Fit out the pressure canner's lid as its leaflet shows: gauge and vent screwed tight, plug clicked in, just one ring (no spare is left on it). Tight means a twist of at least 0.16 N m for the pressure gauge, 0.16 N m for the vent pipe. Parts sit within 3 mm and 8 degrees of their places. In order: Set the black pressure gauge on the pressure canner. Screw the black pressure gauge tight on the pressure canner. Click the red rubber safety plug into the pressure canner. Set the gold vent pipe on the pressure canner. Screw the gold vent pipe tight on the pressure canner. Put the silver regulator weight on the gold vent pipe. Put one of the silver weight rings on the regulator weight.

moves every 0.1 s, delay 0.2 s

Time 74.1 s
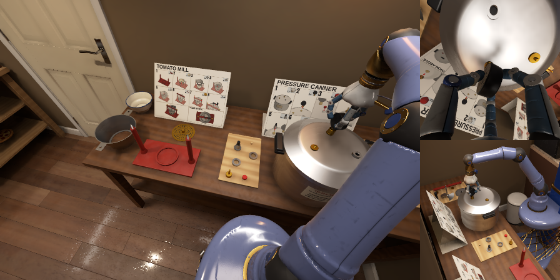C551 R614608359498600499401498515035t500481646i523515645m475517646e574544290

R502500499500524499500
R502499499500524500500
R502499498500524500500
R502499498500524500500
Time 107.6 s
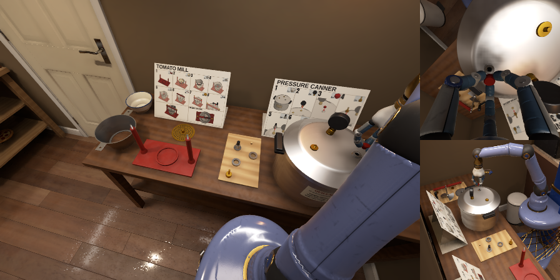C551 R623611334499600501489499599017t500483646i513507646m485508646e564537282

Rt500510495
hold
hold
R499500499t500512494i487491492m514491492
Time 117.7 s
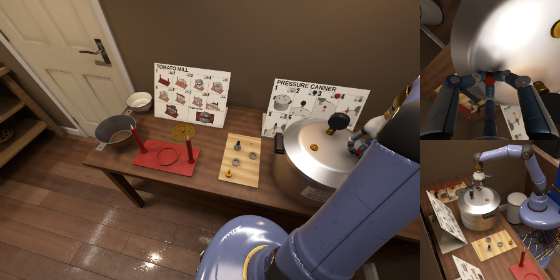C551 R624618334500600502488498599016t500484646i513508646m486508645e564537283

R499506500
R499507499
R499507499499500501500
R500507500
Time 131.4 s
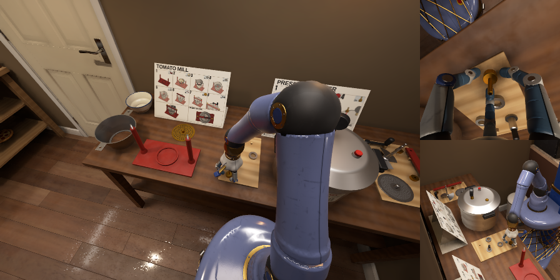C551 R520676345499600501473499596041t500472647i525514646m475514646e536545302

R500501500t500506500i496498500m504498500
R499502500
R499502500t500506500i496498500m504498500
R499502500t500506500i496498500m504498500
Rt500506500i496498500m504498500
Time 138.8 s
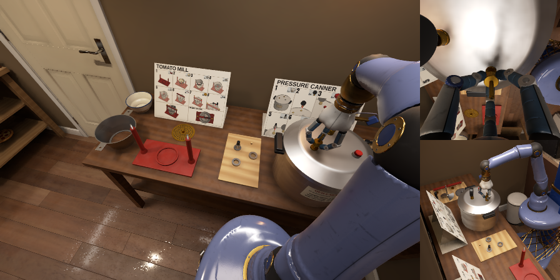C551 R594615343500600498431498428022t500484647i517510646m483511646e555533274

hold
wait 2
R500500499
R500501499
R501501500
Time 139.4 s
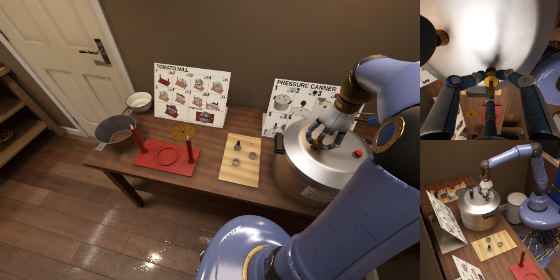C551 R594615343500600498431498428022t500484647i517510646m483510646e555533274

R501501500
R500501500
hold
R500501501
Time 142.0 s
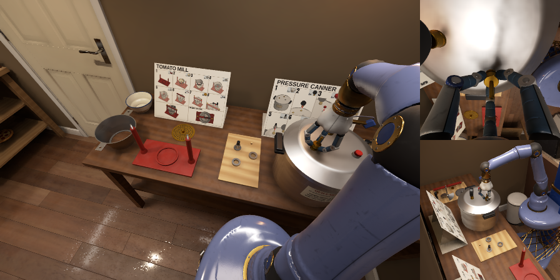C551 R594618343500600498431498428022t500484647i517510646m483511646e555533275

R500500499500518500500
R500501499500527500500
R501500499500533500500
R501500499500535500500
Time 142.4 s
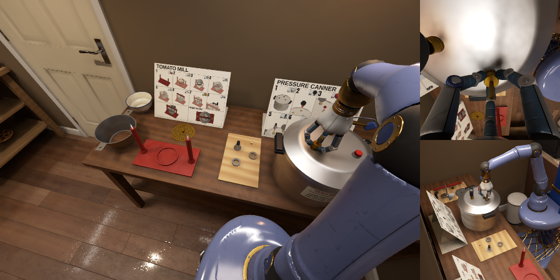C551 R594618343500600498418499442022t500484647i517510646m483511646e555533275

R500501499500536500500
R500500498500536500500
R500500498500536501500i486495493m512493494
R500500498500536501500
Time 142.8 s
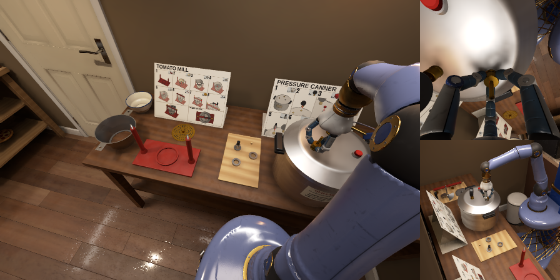C551 R594618342499600499400499492021t500484647i517510646m483511646e554533275

R499500498500536500500
R499500499500536500500
R499500499500536500500
R499500499500536500500
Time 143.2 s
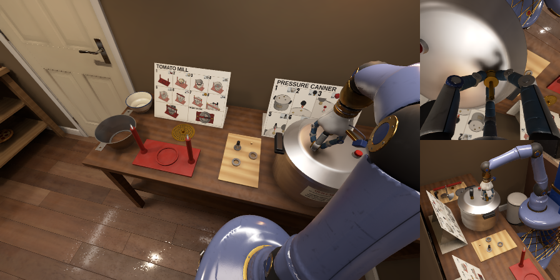C551 R593618341498600500411499545021t500484647i516511646m482511646e553532275

R499500499500536500500
R499500499500536500500
R499500499500536501500
R499500499500536501500
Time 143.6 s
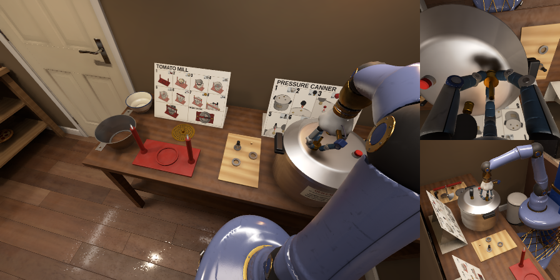C551 R591618341499600501448499585021t500484647i516511646m482511646e552532275

R498501500500536500500
R498500500500536500500
R499500500500536500500
R499500500500536500500i488493494
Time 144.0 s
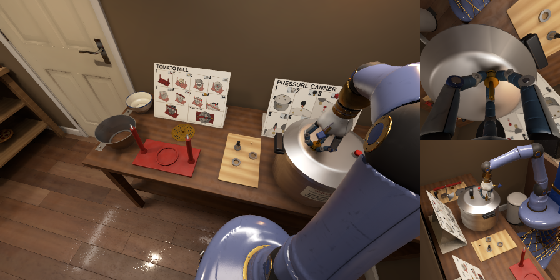C551 R590618342499600502499498600021t500484646i516511645m482511646e552532275

R498500500500536500500
R499501500500536500500
R499500501500536500500
R499500501500536500500
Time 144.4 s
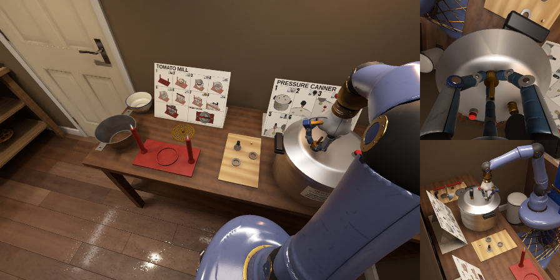C551 R590618342500600502552499585021t500485646i517511646m482511646e551532275

R499500501500536500500
R499500501500536500500
R499500501501536500500
R499500501501536500500
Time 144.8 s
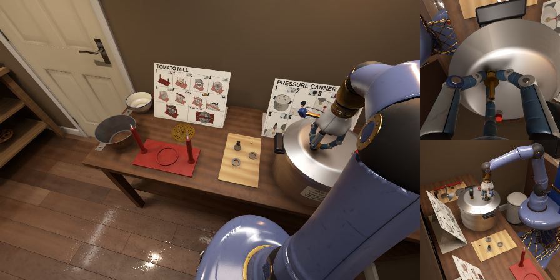C551 R590618344501600501589499546021t500485646i517510646m483511646e551532276

R499500501500536500500
R500500501500536500500
R500500501500536500500
R500500501500536500500
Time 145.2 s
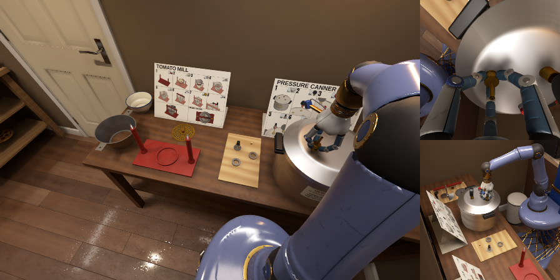C551 R590618345501600501600499493022t500485646i517511646m483512646e550533277

R500501501500536500500i487495494m513492494
R500500501500536500500
R500500501500536500500
R501501501500536500500
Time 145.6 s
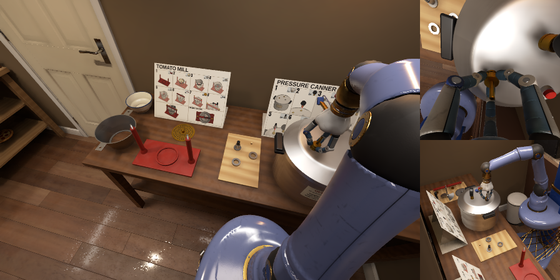C551 R592618345502600500581499442022t500485646i517511646m483512646e549533278

R501500500500536500500
R501500500500535500500
R501500500500536500500
R501500500500536500500
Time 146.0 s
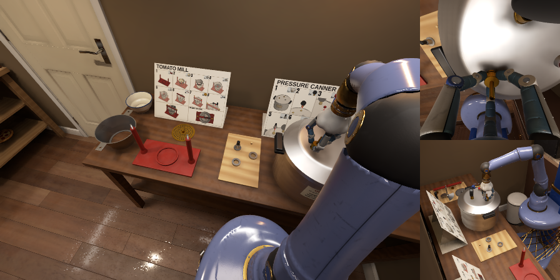C551 R593618345501600499539499408022t500485646i517511646m483511646e549533278

R501501500499534500500
R500500500499527500500
R500500500500518499500
R500500500500509499500
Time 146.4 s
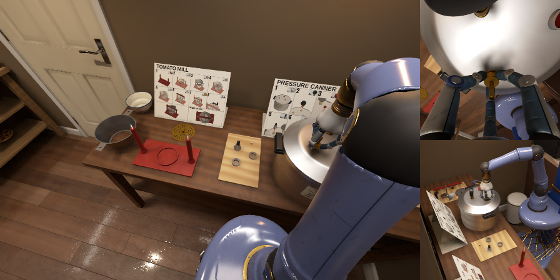C551 R594618344501600498488498401022t500485646i517511646m483511646e548533280

hold
hold
Rt500505498i491497497m508495497
Rt500501499i498499499m502499499
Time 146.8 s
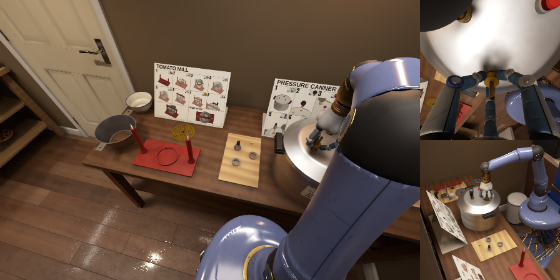C551 R594618344501600498477498403023t500484647i518511646m482512646e548533280

Rt500499500i501500500m499500500
Rt500499500i501501500m499501500
Rt500498500i501501500m499501500
Rt500497500i502501500m498501500
Rt500491500i505503500m495503500
Ri505503500m495502500
Ri503501500m497500500
Ri500499500m500499500
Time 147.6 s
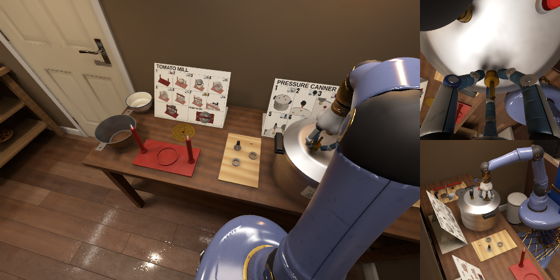C551 R594618344501600498477498403034t500477647i522513646m479514646e548533280

R500500499
hold
R499500498
R499500498
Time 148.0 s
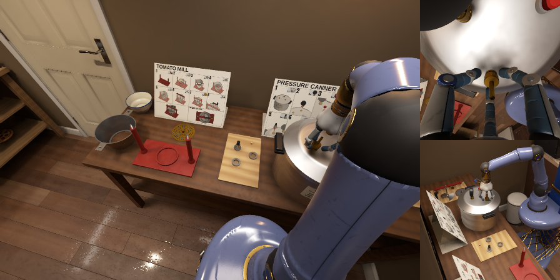C551 R594618344501600498477498403037t500474647i523513646m477513646e548533279

R499499498
hold
Rm499500500
hold
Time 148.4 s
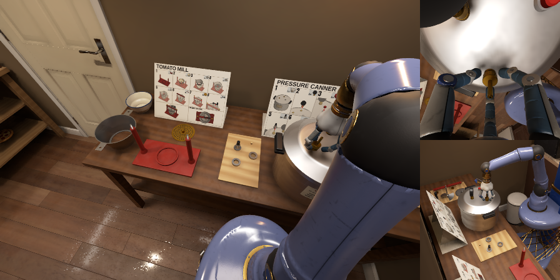C551 R593618343501600498477498403037t500474647i523513646m477513646e548533278

hold
R500500500500489500500
R500500500500477500500
R500500500500464500500
R500500500500454500500
R500499500500450500500
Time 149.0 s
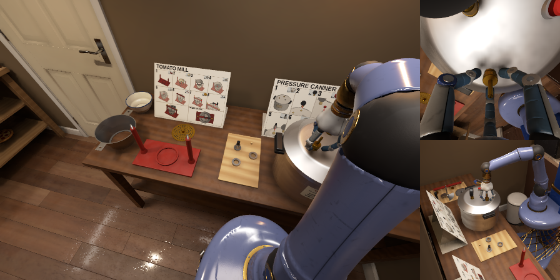C551 R593618344502600498500498400037t500474647i523513646m477513646e548533278

R500499500500449501500
R500500500500448501500
R500500500500448500500
R500500500500449500500
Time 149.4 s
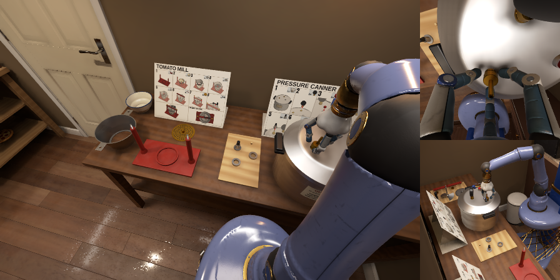C551 R592618344502600500569498428037t500474647i523513646m477513646e549533277

R501500499500449500500
R501500500500449500500
R501500500500449500500
R501500500500449500500
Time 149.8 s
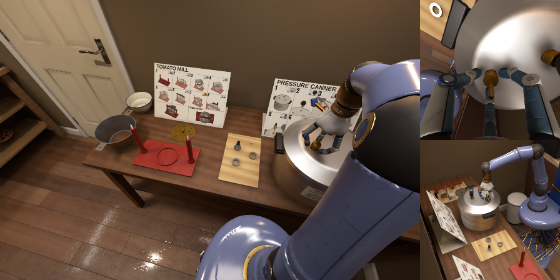C551 R591618344502600501600498498037t500474647i523513646m477513646e550533276

R500500500500449500500
R500500500500448500500
R500499500500449500500
R500499500500448500500
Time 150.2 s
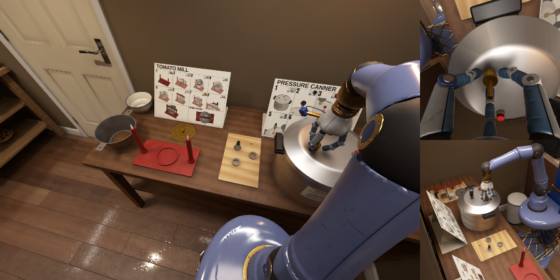C551 R590618344501600502573498568037t500474647i523513646m477513646e551532276

R500500500500449500500
R500501500499449500500
R500500500499449500500
R500500500500448500500
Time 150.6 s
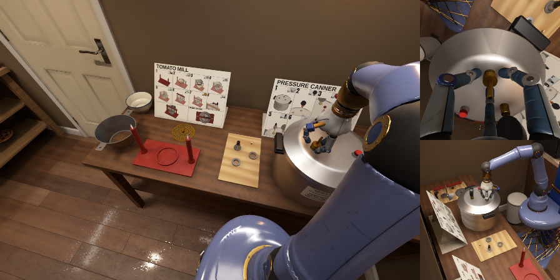C551 R591618342499600502504498600037t500474647i523513646m477513646e552532275

R499500500500449500500
R500500500500449500500
R500500500500449500500
R500499500500449500500
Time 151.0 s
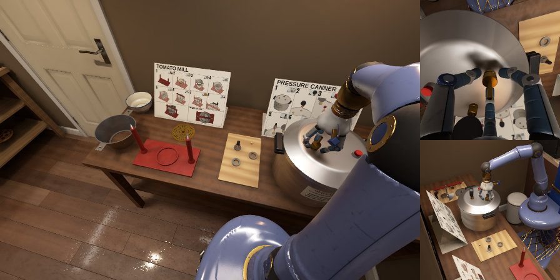C551 R591618341498600500433499574037t500474647i523513646m477513646e553532275

R500499500500449500500
R500500500500449500500
R500500500500449500500
R500500500500449500500
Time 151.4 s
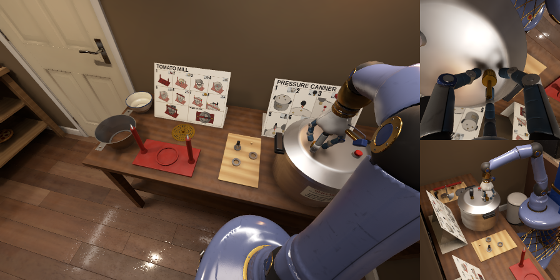C551 R592618342498600499400498505037t500474647i523513646m477513646e554532275

R500499500500450500500
R500499500500459500500
R500500500500471500500
R500500500500484500500
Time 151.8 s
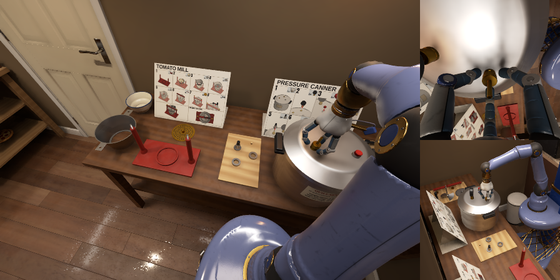C551 R593618342500600498423498436037t500474647i523513646m477513646e555533274

R500500499
hold
R500500500
Rt500503500i498499500m502499500
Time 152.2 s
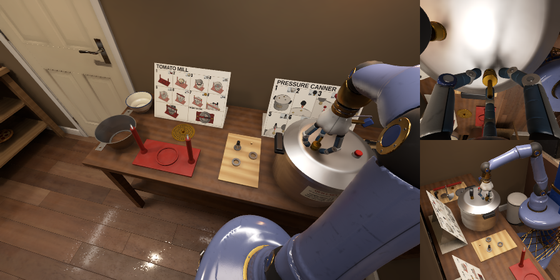C551 R593618342500600498438498422037t500474647i523513646m477513646e555532274

Rt500505500i496498500m504498500
R500499501t500505500
Rt500505500i496498500m504498500
Rt500505500i496498500m504498500
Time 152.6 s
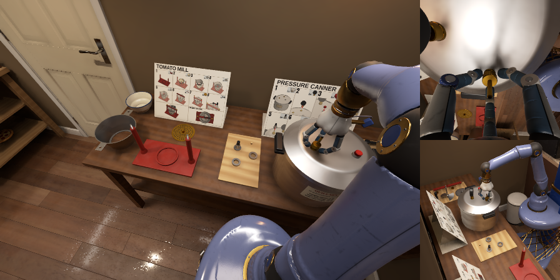C551 R593618343500600498438498422030t500478647i520511646m480512646e555533274

Rt500503500i496498500m504498500
Rt500500499i501500500m504498500
Rt500503499i499499500m501500500
Rt500507497i493496497m505497497
Rt500511496i488494495m509495495
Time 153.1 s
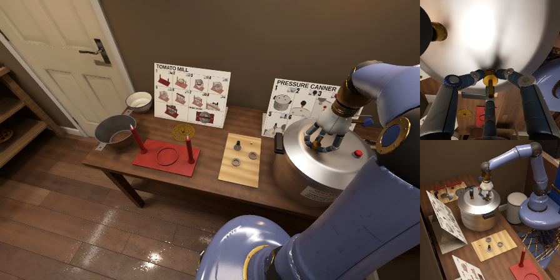C551 R593618343500600498438498422024t500480647i518510647m483510647e555533274

hold
Ri490494495
Ri490494495m509494496
Rt500510496i488493494m510494495
Rt500509496i490494495m508495496
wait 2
Rt500510496i489493495m510494495
Rt500511496i488493494m511493495
Rt500512495i486492493m513493494
Rt500510496i488493494m510494495
R500500500500502500500t500512495i486492493m512493494
R500500499500509500500t500510495i488493494m510494494
R500500499500518500500t500509496i490494495m508495496
R500500500500528500500
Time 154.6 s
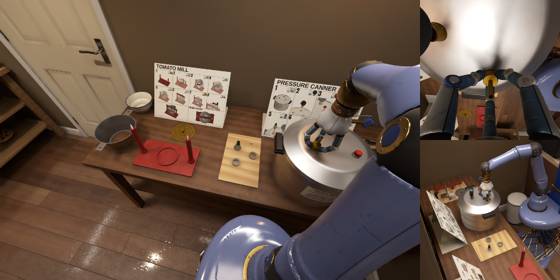C551 R593618343500600498435499424022t500481647i518510646m484510646e555533274

R500500500500537500500t500510496i489494495m509494495
R500500500500541500500t500511496i487494494m511493495
R500500499500541500500t500512495i486493493m512492494
R499500499500541500500
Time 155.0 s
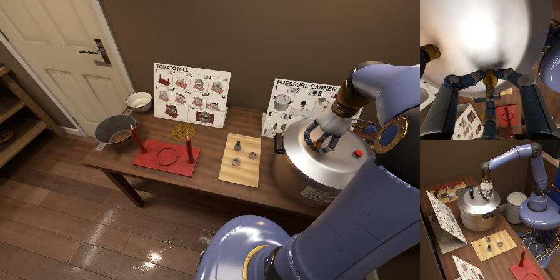C551 R593618342499600498408499461022t500481647i518509646m484510646e555533275

R499500499500541500500
R499500499500541500500
R499500499500541501500
R499500500500541501500
